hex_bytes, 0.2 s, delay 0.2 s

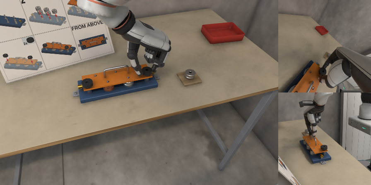R 26 434 530, 0 100 -3, 92 1 39, 16, tips 23 40 177, 21 91 178, 10 64 89, -14 61 79, -31 60 72. Camera 507, 0 72 70, 100 0 0

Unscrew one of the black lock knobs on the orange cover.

8007FF8007FF80062EFD8800800800800800800800800800800800800800800800
